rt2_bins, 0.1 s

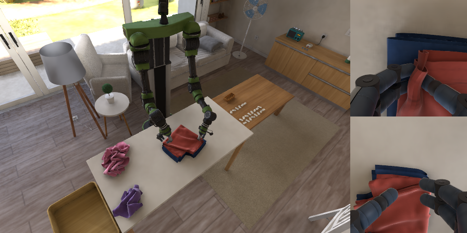R 605 -317 1003, 0 0 -100, -88 -48 0, 28, tips 0 -23 146, 12 22 146, -12 22 146. L 631 18 839, 2 -3 -100, 39 -92 4, 0, tips 0 18 143, 12 0 145, -12 1 144. Base. Camera 1282 -689 2140, -56 36 -75, 50 87 5

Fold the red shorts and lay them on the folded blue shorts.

0 128 128 128 128 128 128 199 128 128 128 128 128 128 128 128 128 128 128 128 128 128 128 255 128 130 129 128 126 129 128 126 129 128 128 128
